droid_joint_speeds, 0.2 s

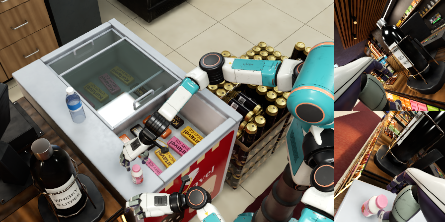R joints 75 26 -88 81 55 -52 38, 624 -17 425, 0 0 -100, 90 44 0, 50, tips 15 15 122, 21 80 123, 4 80 123, -12 81 119, -28 82 106. L joints 48 54 -60 118 -2 -65 75, 591 205 527, 57 4 -82, -81 -7 -58, 55, tips 16 -12 122, 24 -82 123, 6 -82 123, -9 -31 78, -18 -32 70. Torso joints 564. Camera 465 677 1683, 3 -61 -79, -100 -4 -1

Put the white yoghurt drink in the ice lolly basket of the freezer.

[-0.09, -0.04, -0.02, -0.07, -0.08, 0.08, 0.02, 0.40, 0.000, 0.000, 0.000, 0.000, 0.000, 0.000, 0.000, 0.000, 0.000, 0.000, 0.000, 0.000, 0.000, 0.000, 0.000, 0.00, 0.00, 0.00, 0.00, 0.00, 0.00, 0.00, 0.41, 0.000, 0.000, 0.000, 0.000, 0.000, 0.000, 0.000, 0.000, 0.000, 0.000, 0.000, 0.000, 0.000, 0.000, 0.000, 0.000]
